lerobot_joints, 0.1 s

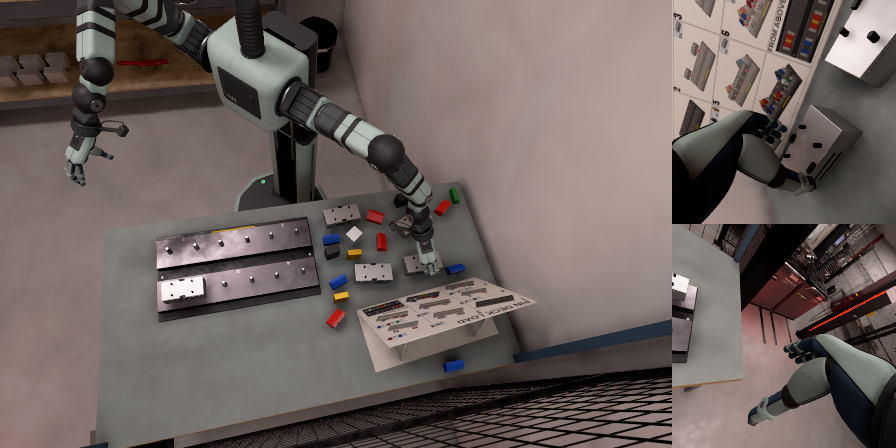R joints 152 19 32 108 38 -9 -9, 539 -158 1178, 0 0 -100, 100 0 0, 81, tips 13 -10 103, 18 89 104, 3 90 105, -11 90 102. L joints 148 58 -81 98 -31 22 -38, 124 716 943, -23 23 -94, -71 -70 0, 70, tips 13 2 104, 18 -80 106, 3 -81 106, -10 -81 102. Torso joints 822. Base. Camera 689 636 2129, -38 -17 -91, -56 82 8
{"right_j1.pos": 152.1, "right_j2.pos": 19.3, "right_j3.pos": 32.3, "right_j4.pos": 108.4, "right_j5.pos": 37.6, "right_j6.pos": -9.3, "right_j7.pos": -9.0, "right_grip.pos": 100, "right_thumb_x.pos": 12.5, "right_thumb_y.pos": -10.3, "right_thumb_z.pos": 103.3, "right_index_x.pos": 17.7, "right_index_y.pos": 89.0, "right_index_z.pos": 104.3, "right_middle_x.pos": 3.3, "right_middle_y.pos": 89.6, "right_middle_z.pos": 105.3, "right_ring_x.pos": -10.5, "right_ring_y.pos": 89.9, "right_ring_z.pos": 102.2, "left_j1.pos": 148.4, "left_j2.pos": 58.4, "left_j3.pos": -80.8, "left_j4.pos": 98.3, "left_j5.pos": -30.6, "left_j6.pos": 21.8, "left_j7.pos": -37.9, "left_grip.pos": 87, "left_thumb_x.pos": 12.5, "left_thumb_y.pos": 2.3, "left_thumb_z.pos": 104.4, "left_index_x.pos": 17.5, "left_index_y.pos": -80.3, "left_index_z.pos": 105.6, "left_middle_x.pos": 3.5, "left_middle_y.pos": -80.6, "left_middle_z.pos": 105.5, "left_ring_x.pos": -10.3, "left_ring_y.pos": -80.9, "left_ring_z.pos": 101.9, "t1.pos": 822.0, "forward.pos": 0.0, "left.pos": 0.0, "turn_left.pos": 0.0}

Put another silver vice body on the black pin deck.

{"right_j1.pos": 152.1, "right_j2.pos": 19.2, "right_j3.pos": 32.3, "right_j4.pos": 108.4, "right_j5.pos": 37.6, "right_j6.pos": -9.3, "right_j7.pos": -8.9, "right_grip.pos": 100, "right_thumb_x.pos": 12.5, "right_thumb_y.pos": -10.3, "right_thumb_z.pos": 103.3, "right_index_x.pos": 17.8, "right_index_y.pos": 89.0, "right_index_z.pos": 104.3, "right_middle_x.pos": 3.3, "right_middle_y.pos": 89.6, "right_middle_z.pos": 105.3, "right_ring_x.pos": -10.6, "right_ring_y.pos": 89.9, "right_ring_z.pos": 102.2, "left_j1.pos": 147.7, "left_j2.pos": 60.6, "left_j3.pos": -78.2, "left_j4.pos": 97.7, "left_j5.pos": -28.2, "left_j6.pos": 23.8, "left_j7.pos": -38.2, "left_grip.pos": 87, "left_thumb_x.pos": 12.6, "left_thumb_y.pos": 2.3, "left_thumb_z.pos": 104.4, "left_index_x.pos": 17.5, "left_index_y.pos": -80.5, "left_index_z.pos": 105.5, "left_middle_x.pos": 3.5, "left_middle_y.pos": -81.2, "left_middle_z.pos": 105.5, "left_ring_x.pos": -10.0, "left_ring_y.pos": -80.7, "left_ring_z.pos": 101.8, "t1.pos": 822.0, "forward.pos": -0.1, "left.pos": -0.1, "turn_left.pos": 0.0}
